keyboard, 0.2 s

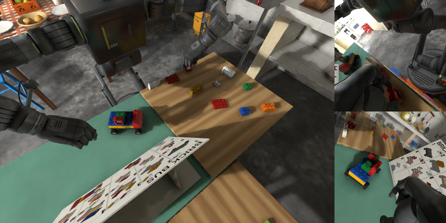R -275 479 209, 0 100 0, 100 0 6, 28, tips 14 17 124, 15 76 125, 6 44 74, -10 40 66, -22 39 60. L 107 544 635, 0 100 0, 97 1 24, 15, tips 15 -25 124, 15 -66 125, 6 -44 71, -10 -40 63, -21 -40 56. Base. Camera 592, 0 84 55, 100 1 0

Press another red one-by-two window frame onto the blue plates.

R> x1 L> a4 r16 s3 x15 middle 0 0 -1 ring 0 0 -2 little 0 0 -2
